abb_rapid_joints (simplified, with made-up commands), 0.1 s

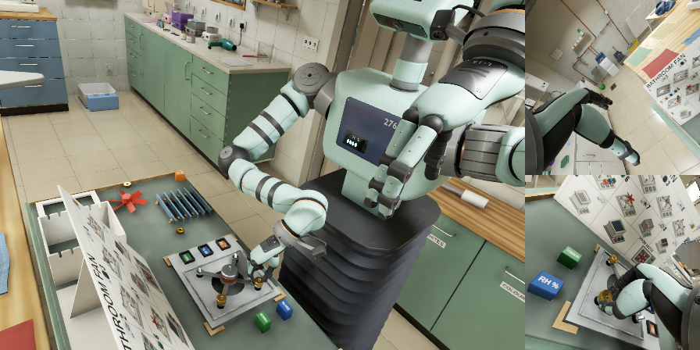R joints 48 18 -72 109 68 -142 159, 372 -8 904, 0 0 -100, 94 -35 0, 7, tips 14 26 104, 13 53 106, 6 38 52. L joints 106 74 -62 90 124 -110 76, 511 269 1368, 0 0 -100, -100 0 0, 81, tips 13 10 103, 18 -89 104, 3 -90 105. Torso joints 334. Base. Camera 797 367 1512, -62 -61 -51, -75 65 14
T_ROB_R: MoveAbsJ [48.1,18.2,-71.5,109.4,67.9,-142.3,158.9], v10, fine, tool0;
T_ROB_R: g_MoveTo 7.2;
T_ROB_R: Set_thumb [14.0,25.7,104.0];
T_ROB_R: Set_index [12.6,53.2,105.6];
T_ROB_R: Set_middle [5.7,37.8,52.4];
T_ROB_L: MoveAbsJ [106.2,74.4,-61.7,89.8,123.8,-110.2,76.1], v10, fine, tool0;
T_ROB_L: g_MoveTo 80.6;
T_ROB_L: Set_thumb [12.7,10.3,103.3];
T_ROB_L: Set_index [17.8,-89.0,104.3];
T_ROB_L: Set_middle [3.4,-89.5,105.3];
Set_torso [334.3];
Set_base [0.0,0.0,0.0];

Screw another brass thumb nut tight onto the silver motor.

T_ROB_R: MoveAbsJ [47.8,18.0,-71.6,109.4,68.2,-143.5,159.7], v20, fine, tool0;
T_ROB_R: g_MoveTo 0.0;
T_ROB_R: Set_thumb [13.1,35.6,101.0];
T_ROB_R: Set_index [15.3,38.1,100.6];
T_ROB_R: Set_middle [5.7,37.9,52.4];
T_ROB_L: MoveAbsJ [106.3,74.3,-61.7,89.9,123.9,-110.3,76.2], v10, fine, tool0;
Set_base [-0.1,0.1,0.0];
